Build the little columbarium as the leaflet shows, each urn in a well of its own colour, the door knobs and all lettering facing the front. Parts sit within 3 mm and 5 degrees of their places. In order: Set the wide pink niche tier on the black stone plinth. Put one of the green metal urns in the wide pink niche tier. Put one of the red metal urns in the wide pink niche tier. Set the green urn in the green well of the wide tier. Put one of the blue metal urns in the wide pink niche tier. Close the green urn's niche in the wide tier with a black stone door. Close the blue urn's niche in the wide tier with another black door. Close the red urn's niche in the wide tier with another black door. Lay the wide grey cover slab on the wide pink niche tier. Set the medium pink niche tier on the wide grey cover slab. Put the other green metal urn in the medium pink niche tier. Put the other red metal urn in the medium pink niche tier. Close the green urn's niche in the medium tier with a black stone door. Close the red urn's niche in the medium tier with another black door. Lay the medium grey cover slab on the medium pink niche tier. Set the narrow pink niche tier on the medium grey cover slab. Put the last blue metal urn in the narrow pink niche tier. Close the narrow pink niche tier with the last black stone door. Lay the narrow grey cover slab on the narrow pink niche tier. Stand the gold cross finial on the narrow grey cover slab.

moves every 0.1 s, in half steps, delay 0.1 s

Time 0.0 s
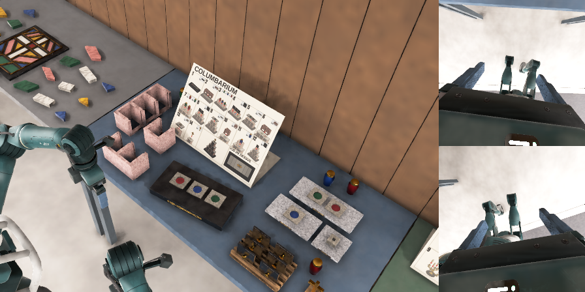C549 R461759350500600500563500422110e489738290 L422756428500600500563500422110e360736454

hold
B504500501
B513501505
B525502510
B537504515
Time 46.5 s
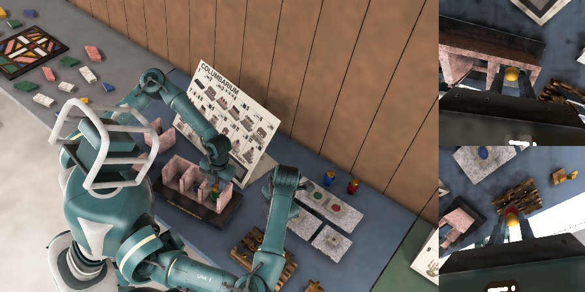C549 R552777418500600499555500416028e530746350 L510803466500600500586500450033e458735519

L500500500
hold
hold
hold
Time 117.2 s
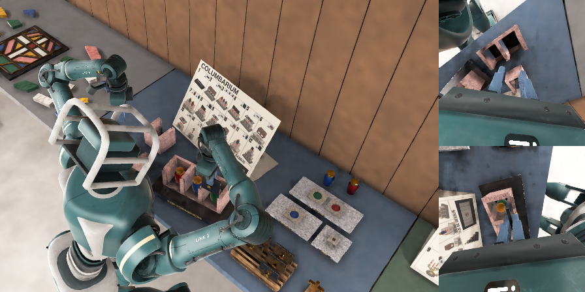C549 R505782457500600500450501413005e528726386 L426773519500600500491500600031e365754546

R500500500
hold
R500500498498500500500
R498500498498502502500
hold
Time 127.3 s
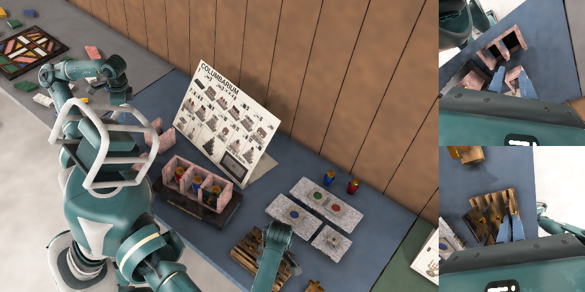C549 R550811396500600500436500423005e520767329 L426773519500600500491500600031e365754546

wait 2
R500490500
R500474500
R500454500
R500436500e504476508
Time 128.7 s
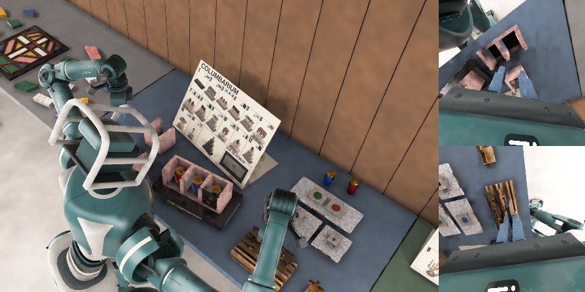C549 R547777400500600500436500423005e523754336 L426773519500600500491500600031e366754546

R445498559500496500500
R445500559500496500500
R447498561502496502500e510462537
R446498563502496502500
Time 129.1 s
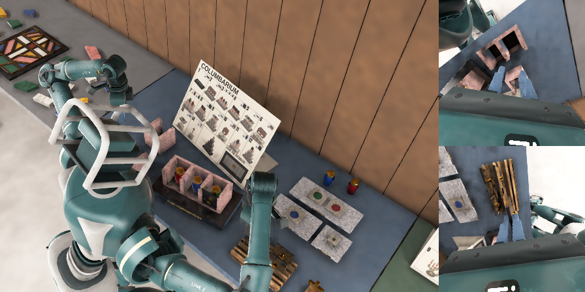C549 R535776413500600499439500421005e526746342 L426773519500600500491500600031e366754546

R449498561502496500500
R451500561500494500500
R449502561e503460552
R449502559502496500500
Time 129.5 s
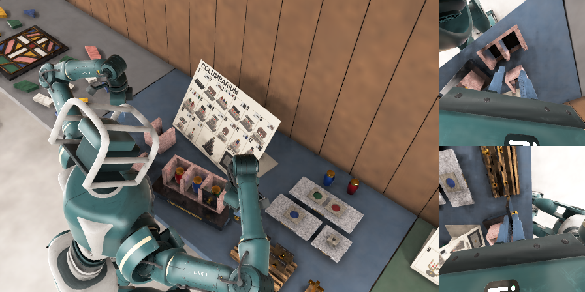C549 R524776427500600499442499419005e528738353 L426773519500600500491500600031e365754546

R449498557502496500500
R447498559502496500500
R447500557500496500500e495464562
R447502557500496502500
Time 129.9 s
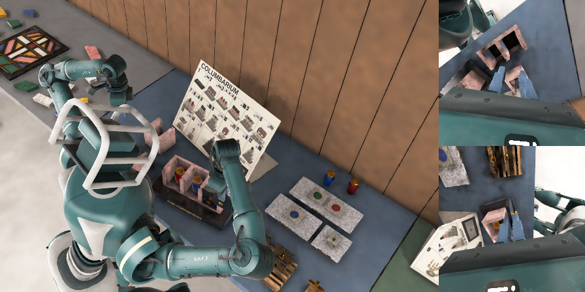C549 R512776440500600500444500417005e528730365 L426773519500600500491500600031e366754546

R449502559500496502500
R451502561502496500500e488472569
R449500561502496500500
R447498559502496500500
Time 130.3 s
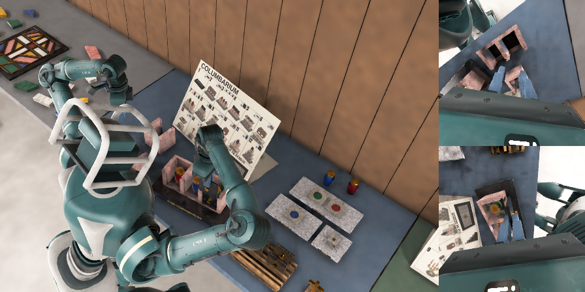C549 R501776453500600499446500416005e526723380 L426773519500600500491500600031e366754546

R447498555500496500500e476480567
R451498551500496500500
R466500536
R479502521500498500500
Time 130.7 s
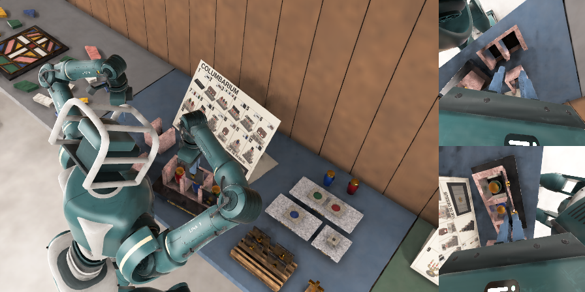C549 R490776465500600499449500414005e521719395 L426773519500600500491500600031e365754546

R491504510
R498508504
R502518500
R502524498
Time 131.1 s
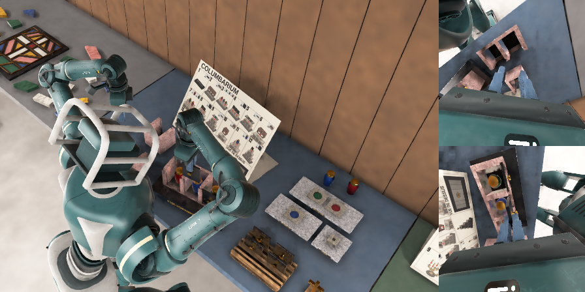C549 R488778467500600499449500414005e520718399 L426773519500600500491500600031e365754546

R502520500
R502512500e500498498
R500506500
hold
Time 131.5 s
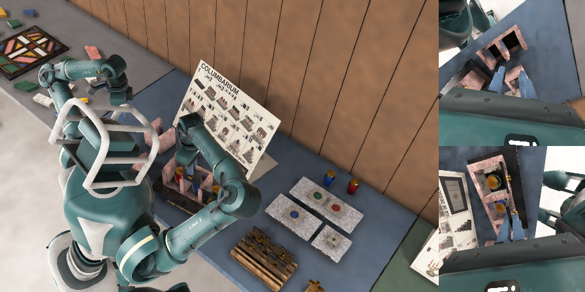C549 R489782466500600499449499414005e521719400 L426773519500600500491500600031e365754546

hold
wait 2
R498500500502500502500
hold
hold
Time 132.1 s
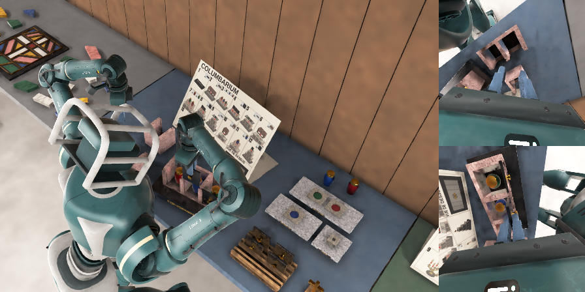C549 R488782466499600500449500414005e521719399 L426773519500600500491500600031e365754546

R500502500
hold
R500502498
R500504498
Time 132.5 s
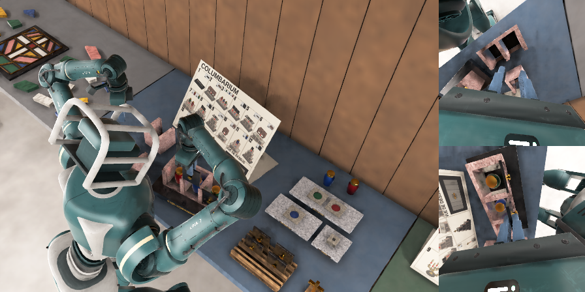C549 R488782466499600500449500414005e521719399 L426773519500600500491500600031e365754546

R500504500
R500504500
hold
R500504500
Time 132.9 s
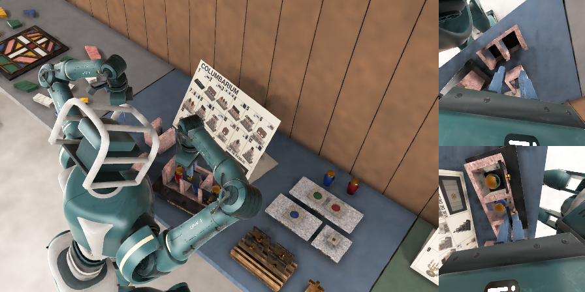C549 R488783466499600500449500414005e522720399 L426773519500600500491500600031e365754546

R500504502
R500506502
R498508500
R498510500
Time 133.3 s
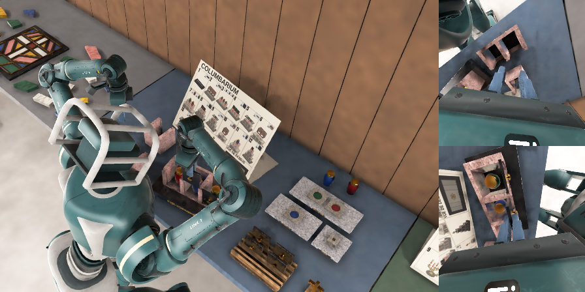C549 R488784466500600500449500414005e522720400 L426773519500600500491500600031e365754546

R498512500
R498512498
R500510498
R500510498
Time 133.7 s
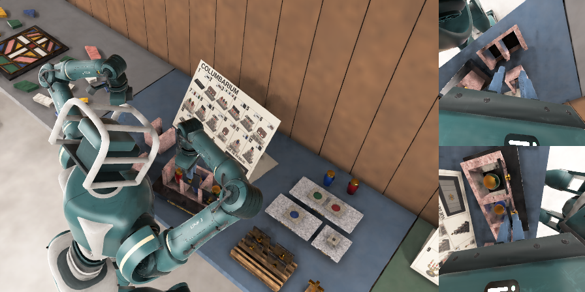C549 R488787466500600500449500414005e522720400 L426773519500600500491500600031e365754546

R500510500
R498510500
R498510500
R498510500
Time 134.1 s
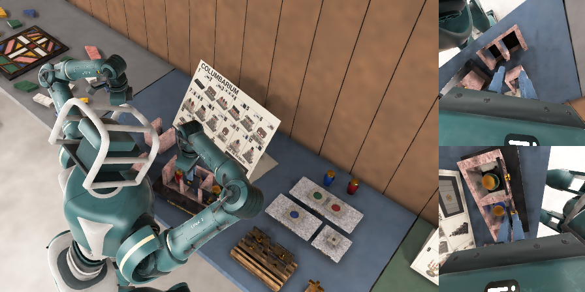C549 R488789466500600500449500414005e523721401 L426773519500600500491500600031e365754546

R498512500
R498512500
R498512500
R498512500
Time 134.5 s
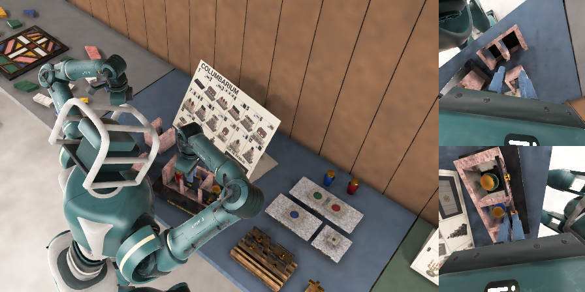C549 R488792466500600500449500414005e523722401 L426773519500600500491500600031e365754546

R498512500
R498512500
R498512498
R500512498
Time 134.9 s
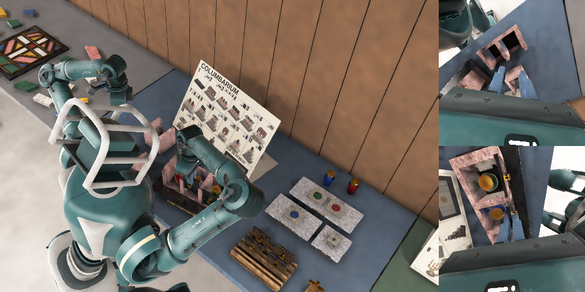C549 R488794466500600500449500414005e524723402 L426773519500600500491500600031e365754546

R500510498e498498502
R500510498
R498510500
R498512500
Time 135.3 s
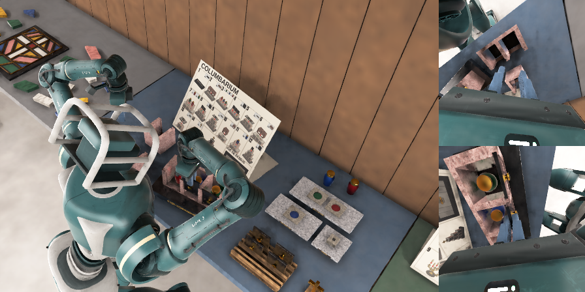C549 R488797466499600500449500414005e524723402 L426773519500600500491500600031e365754546

R498512500
R500512500
R498510498
R498510498
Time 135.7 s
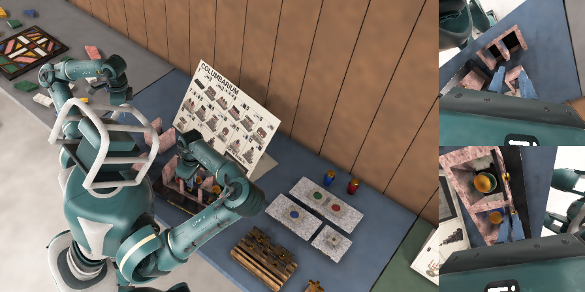C549 R488799466500600500449500414005e524723403 L426773519500600500491500600031e365754546

R498510500
R498512500
R498512500
R498512498
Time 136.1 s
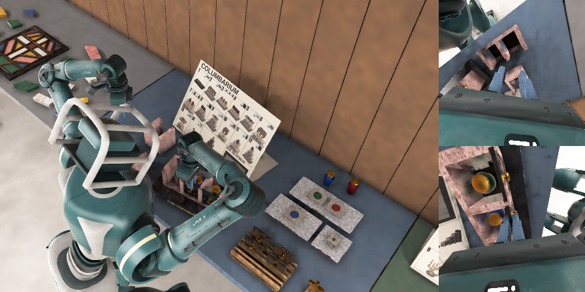C549 R488802466500600500449500414005e524724404 L426773519500600500491500600031e365754546

R498510498
R498512500
R500500500
hold
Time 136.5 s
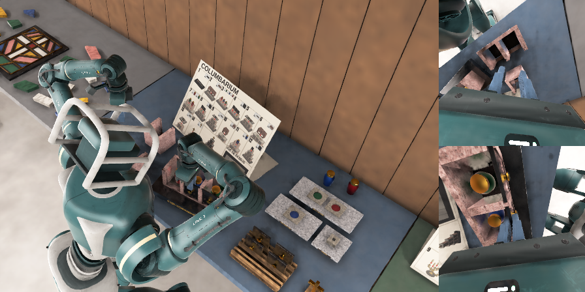C549 R488803466500600500449500414005e525725405 L426773519500600500491500600031e365754546

hold
hold
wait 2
R498500498500500500515
R498500498500500500510
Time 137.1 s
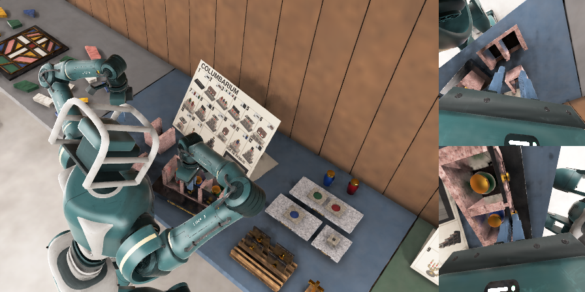C549 R488803466500600500449500414005e525725405 L426773519500600500491500600031e365754546

hold
hold
R502496502
R502486500
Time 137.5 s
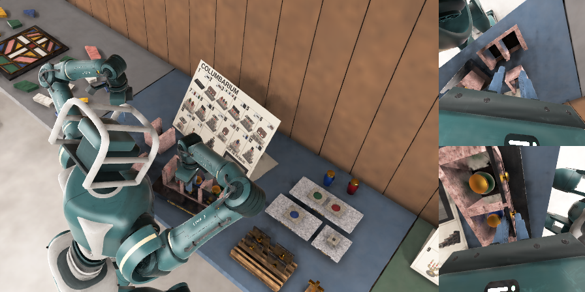C549 R488803466500600500450500414015e525725405 L426773519500600500491500600031e365754546

R502472498
R506454496
R517450489
R534466472500502500500
